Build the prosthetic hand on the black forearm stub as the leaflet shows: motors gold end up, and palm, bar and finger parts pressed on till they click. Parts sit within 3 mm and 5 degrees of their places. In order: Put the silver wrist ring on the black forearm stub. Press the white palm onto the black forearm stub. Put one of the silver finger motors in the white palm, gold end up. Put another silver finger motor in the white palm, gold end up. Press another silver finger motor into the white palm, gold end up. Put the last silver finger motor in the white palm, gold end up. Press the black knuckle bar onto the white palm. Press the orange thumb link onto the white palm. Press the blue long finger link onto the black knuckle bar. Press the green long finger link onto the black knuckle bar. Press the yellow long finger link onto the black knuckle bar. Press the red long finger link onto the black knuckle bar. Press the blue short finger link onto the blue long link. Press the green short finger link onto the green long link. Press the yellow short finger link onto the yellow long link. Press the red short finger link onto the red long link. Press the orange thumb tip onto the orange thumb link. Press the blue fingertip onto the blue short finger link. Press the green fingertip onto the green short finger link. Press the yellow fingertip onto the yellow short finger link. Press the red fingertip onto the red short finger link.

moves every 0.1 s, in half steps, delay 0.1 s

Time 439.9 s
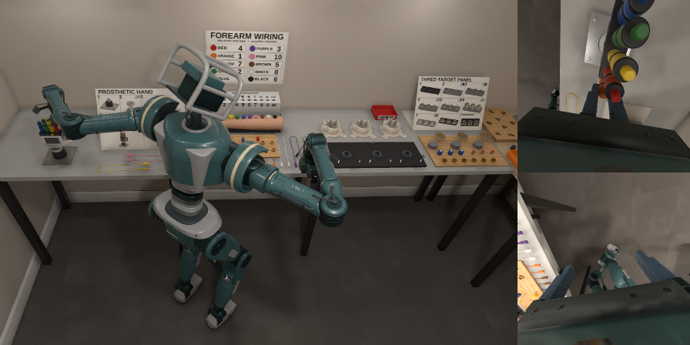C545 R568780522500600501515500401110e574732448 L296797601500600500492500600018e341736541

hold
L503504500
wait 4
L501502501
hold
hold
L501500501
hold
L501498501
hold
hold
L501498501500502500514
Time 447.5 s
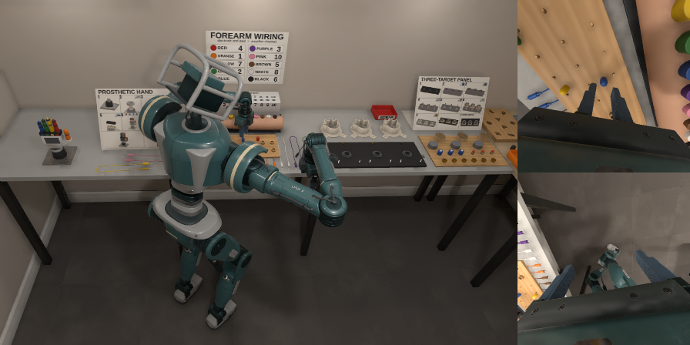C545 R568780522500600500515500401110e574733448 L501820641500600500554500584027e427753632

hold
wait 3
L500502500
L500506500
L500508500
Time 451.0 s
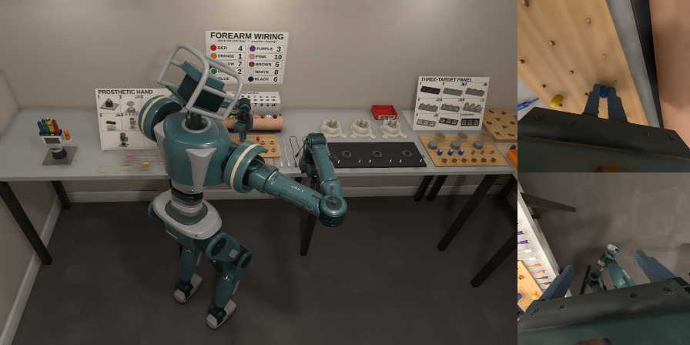C545 R568780522500600500515500401110e574733448 L500828641500600500554500584015e428757631

L500484500
L500482500
L500482500
L500484500
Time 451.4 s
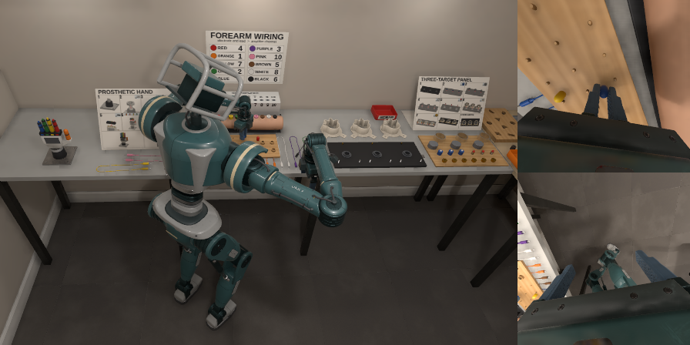C545 R568780522500600500515500401110e574733448 L500824641500600500554500584015e427756631

L500486500
L499480501
L497466500
L493446499
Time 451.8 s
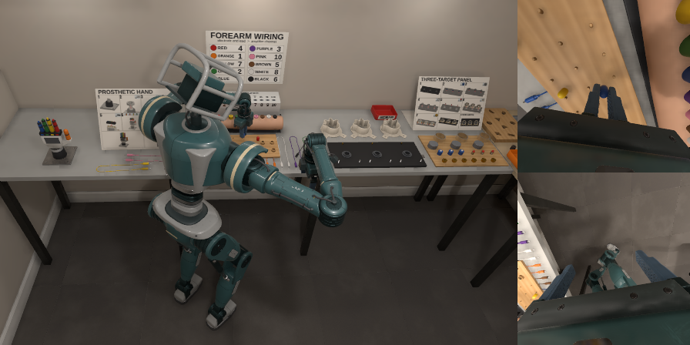C545 R568780522500600500515500401110e574733448 L500820641500600500554500584015e427754632

L483432497
L460432494500494500500
L439440487499488499500
L422450484499486501500
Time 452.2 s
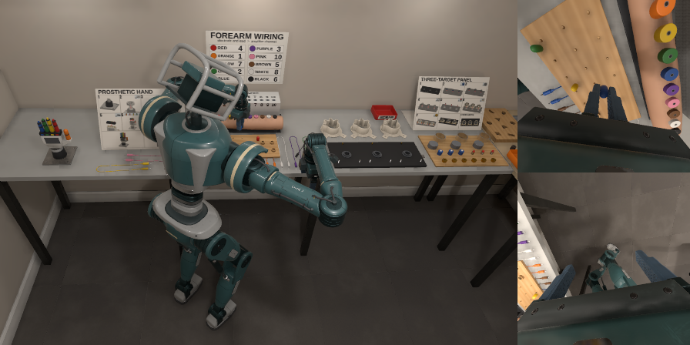C545 R568780522500600500515500401110e574733448 L494807640501600500552499586015e421748634

L415456482499486501500
L414462484499486501500
L412462485499486501500
L414460487499486501500
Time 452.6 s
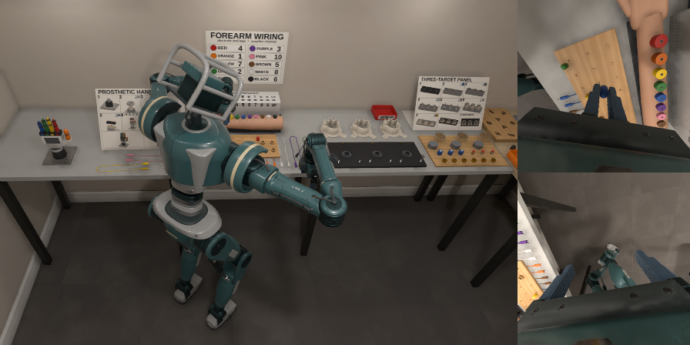C545 R568780522500600501515500401110e574733448 L476797637501600500543500590015e403744633

L414460484499486501500
L414460484500486500500
L411458484499486501500
L411460484499484501500
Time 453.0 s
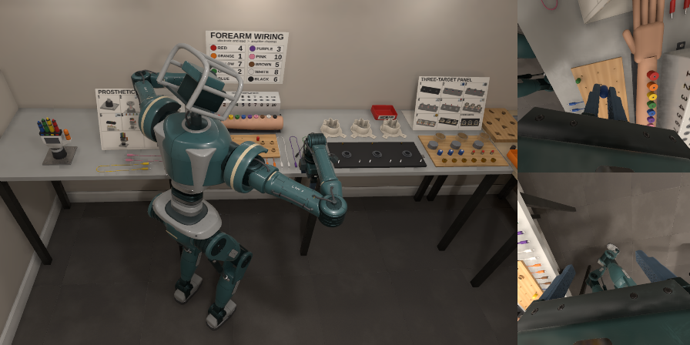C545 R568780522500600501515500401110e574733448 L458788633501600500533499594015e385740628

L411462487499484501500
L408464490499486501500
L407468491500486500500
L407472491500486500500
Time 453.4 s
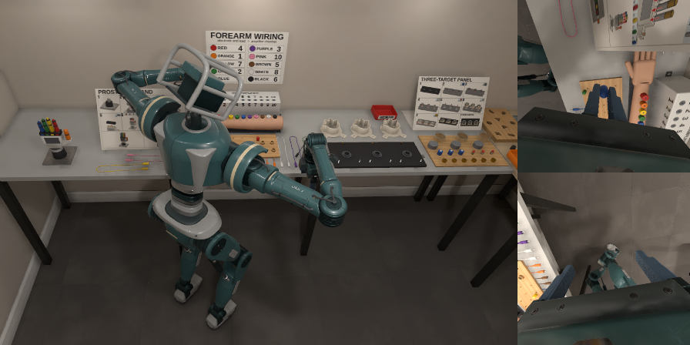C545 R568780522500600500515500401110e574733448 L439780631501600500522500597015e368735618

L408476492499486501500
L408478495499486501500
L408480495500486500500
L408482492500486500500
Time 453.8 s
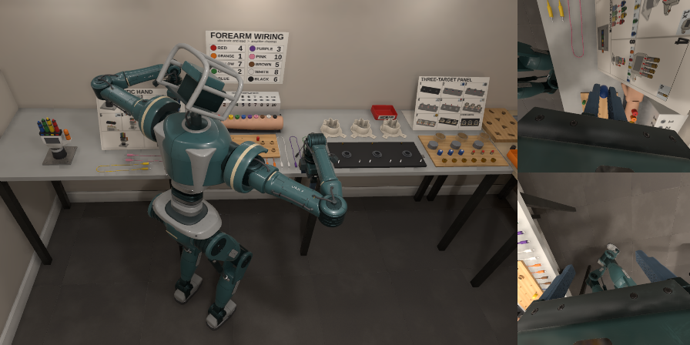C545 R568780522500600500515500401110e574733448 L419775629501600500512500599015e352731601

L407484491499486501500e457496413
L408484490499486501500
L407484491500486500500
L404486488500486500500
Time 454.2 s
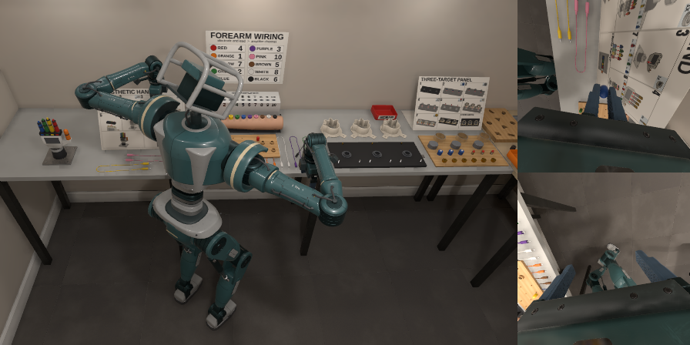C545 R568780522500600500515500401110e574732448 L399772627501600500502500600015e343730582

L404488488500486500500e486482415
L404490488500490503500
L404490485500494503500
L405492484
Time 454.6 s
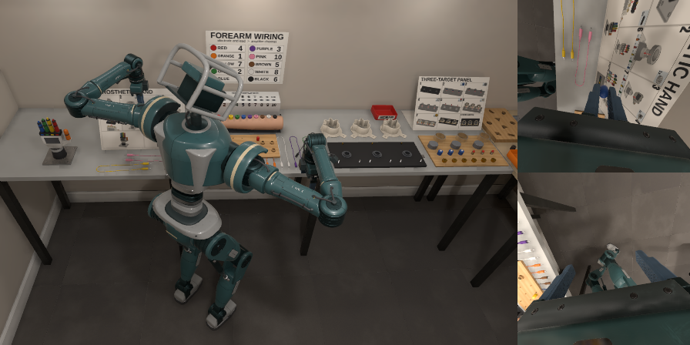C545 R568780522500600500515500401110e574733448 L378769625501600500493500600015e339727564

L404496480
L407496477
L410496477
L408498478e504506462
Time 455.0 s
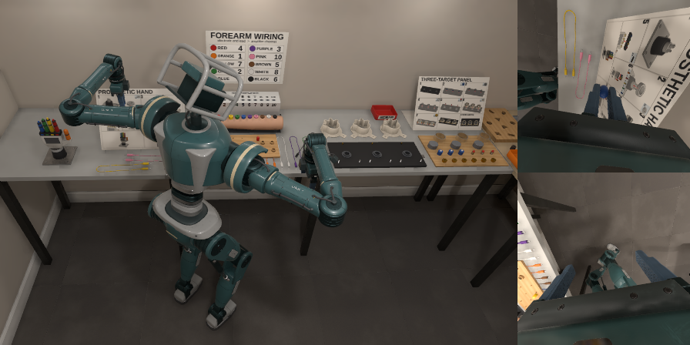C545 R568780522500600501515500401110e574733448 L358768621501600500493500600015e339727551

L405500478
L404502480
L404502480
L404502477e501506487
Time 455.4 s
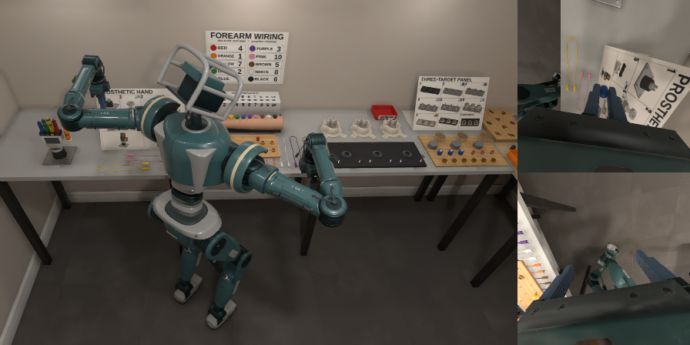C545 R568780522500600500515500401110e574733448 L337768616501600500493500600015e340728543

L405500475
L408502475
L408504475
L410504477
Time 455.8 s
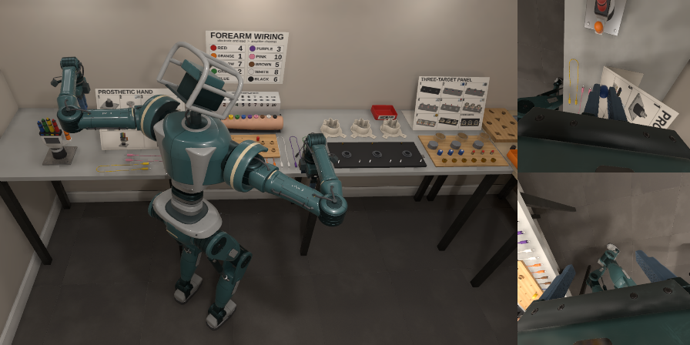C545 R568780522500600500515500401110e574732448 L317768611501600500493500600015e341728541

L410504477
L408504475e496500524
L407504477
L408502478
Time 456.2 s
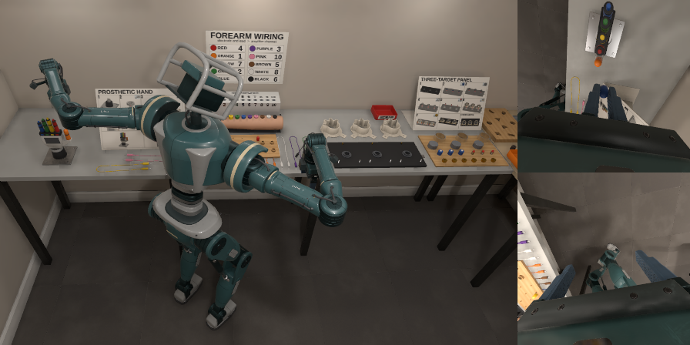C545 R568780522500600501515500401110e574732448 L298769606501600500492500600015e340727544

L411502478
L415504477
L424502477
L438502483
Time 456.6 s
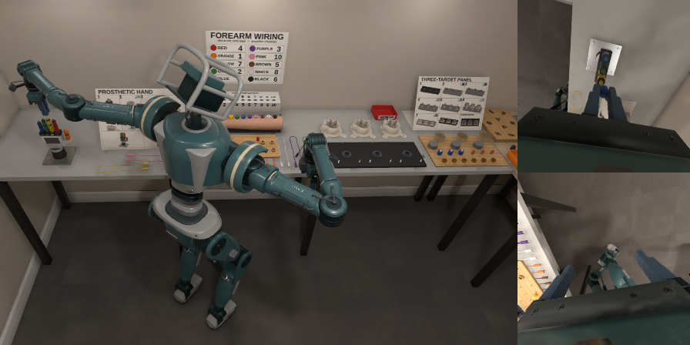C545 R568780522500600501515501401110e574733448 L279770600501600500492500600015e339725555

L456502490
L477500497
L493500501
hold
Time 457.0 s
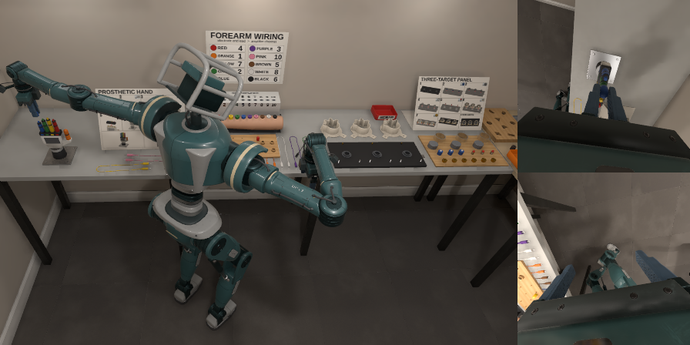C545 R568780522500600500515500401110e574733448 L271770598501600500493500600015e340724570

hold
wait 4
Le499508510
Le499514507
hold
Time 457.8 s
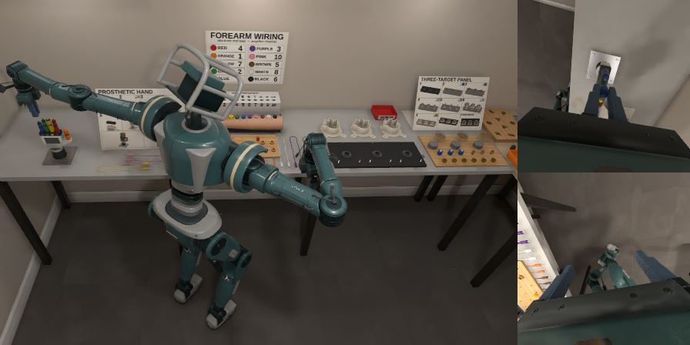C545 R568780522500600500515500401110e574733448 L271770598500600500492500600015e340724570

Le499516513
Le499514513
Le498520516
Le498524518
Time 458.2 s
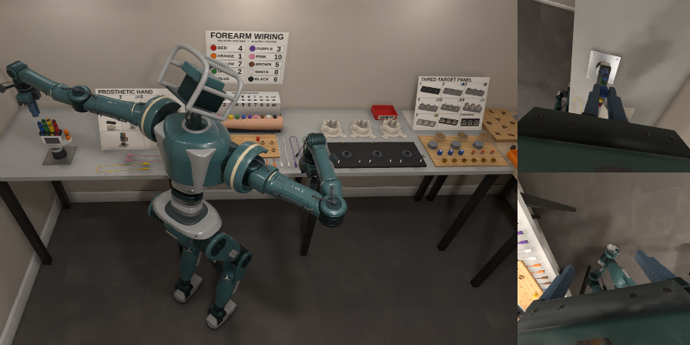C545 R568780522500600501515500401110e574733448 L271770598500600500493500600015e340726571

Le500528520
Re500494500
Le503520523
Le504508524
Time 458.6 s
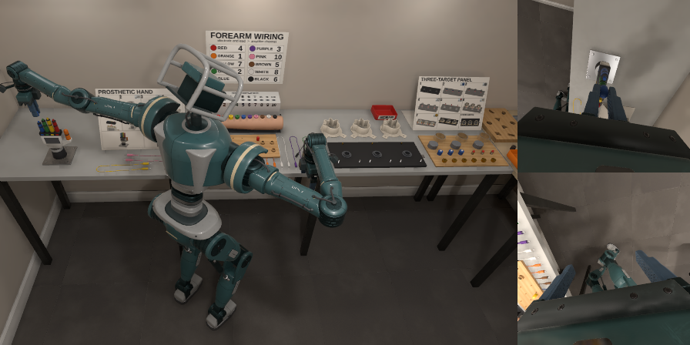C545 R568780522500600500515500401110e574733448 L271770599501600501493499600015e340729572

L499502501e504502527
L496504504
L497514506499498499500
L496516501
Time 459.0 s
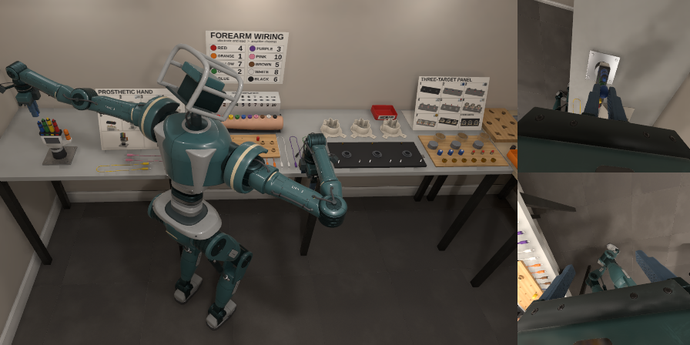C545 R568780522500600500515500401110e574733448 L271771599501600500492500600015e341729576

L496518501500498500500
L497520503
L499518501e499508501
L499514501
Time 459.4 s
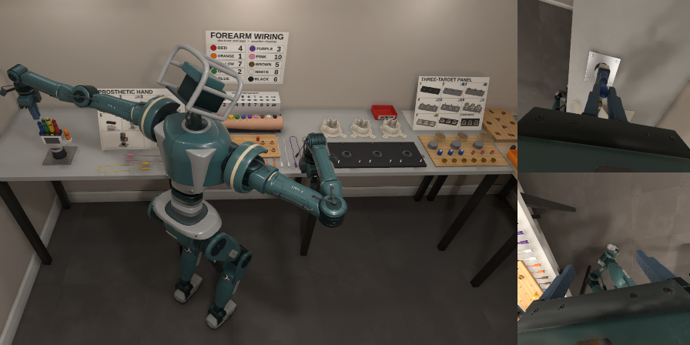C545 R568780522500600500515500401110e574733448 L270775599501600500491500600015e342727578

L499508501
hold
hold
hold
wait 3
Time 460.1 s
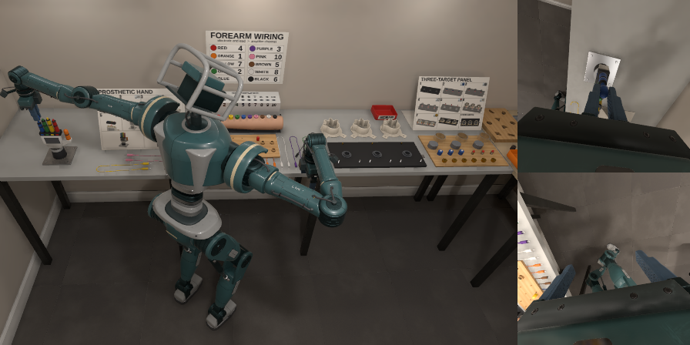C545 R568780522500600500515500401110e574733448 L270776599500600500491500600015e342728578

hold
L500502500
L500502497
hold
Le499508496
hold
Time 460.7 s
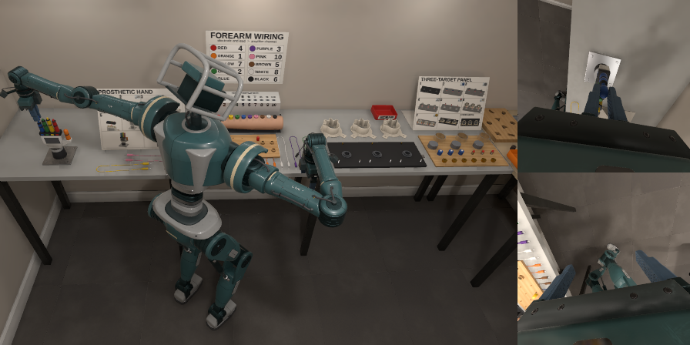C545 R568780522500600500515500401110e574733448 L270777599501600500491500600015e342728578

hold
hold
hold
L500502500e499512496
L504502501 B499501500
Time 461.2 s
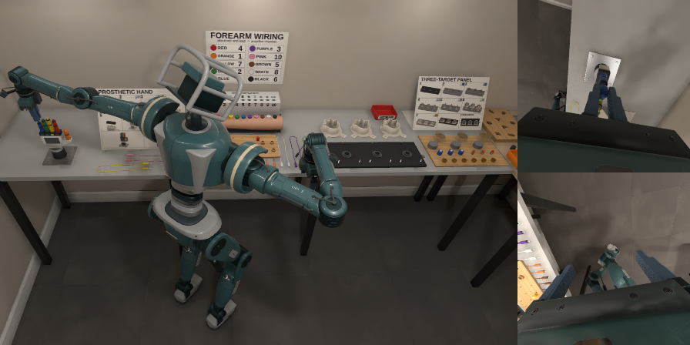C545 R568780522500600501515500401110e574733448 L270777599500600500491500600015e342729578

L507500501 B497503500
L510500501 B496504500
L513502501 B495504500
L517500503 B495505500
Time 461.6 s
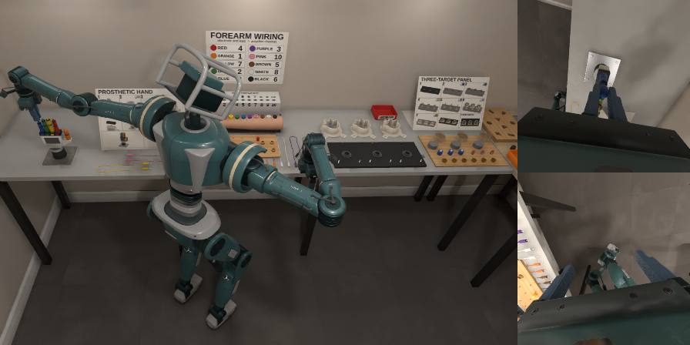C545 R566780522500600500515500401110e573733448 L270777599500600500491500600015e340737575

L517500503 B494506500
L516500504 B494506500
L514502503 B495505500
L514500503 B496504500
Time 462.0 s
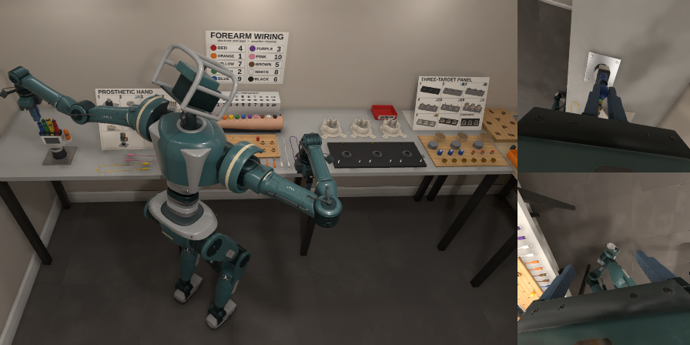C545 R563780521500600500515500401110e569733447 L270777599500600500491500600015e337744573

L511500503 B496503500
L507500501 B497502500
hold
hold
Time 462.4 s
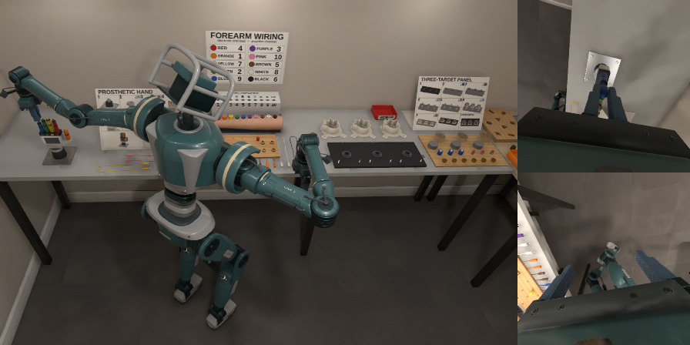C545 R561780521500600500515500401110e567733446 L270777599500600500491500600015e335748572

hold
hold
hold
hold
Le494494483
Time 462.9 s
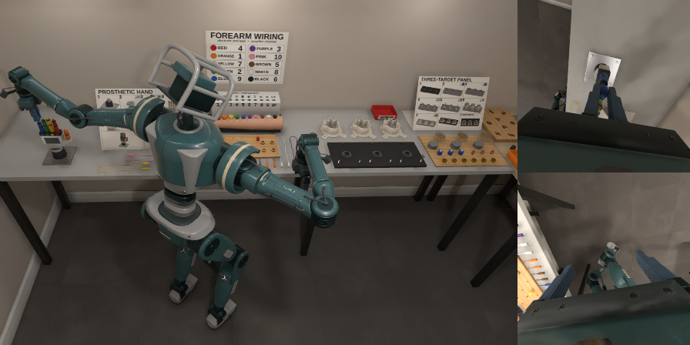C545 R561780521500600500515500401110e567733446 L270777599501600500491500600015e335748572

Le492486469
Le492482466
Le493480470
Le495478472
